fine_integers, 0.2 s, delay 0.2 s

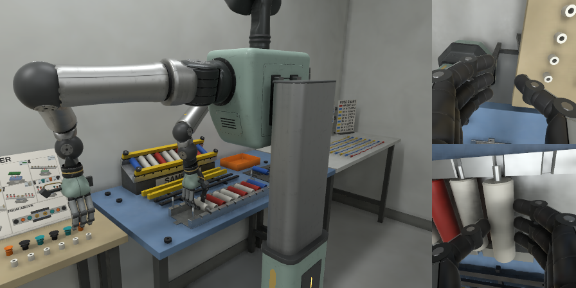R 336 16 57, 0 -21 -98, -1 98 -21, 26, tips 0 -25 145, 23 19 146, 0 19 147, -23 18 147. L 366 472 129, -6 -1 -100, 100 0 -6, 24, tips 0 22 145, 23 -20 147, 0 -20 147, -23 -20 147. Base. Camera -538 745 579, 70 -67 -23, -69 -73 0
33568,1626,5720,-96,31213,-3359,2577,0,-2485,14454,2303,1879,14603,0,1862,14661,-2303,1837,14671,36621,47229,12932,-21922,-21945,741,2385,0,2158,14471,2303,-1997,14651,0,-1997,14651,-2303,-1997,14651,0,0,0

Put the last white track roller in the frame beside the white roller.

33538,1844,4426,-104,31205,-3342,2870,0,-2690,14464,2303,1979,14603,0,1962,14661,-2303,1937,14671,36630,47220,12938,-21916,-21942,736,2452,0,2200,14483,2303,-2031,14661,0,-2031,14661,-2303,-2031,14661,-3,-7,-2
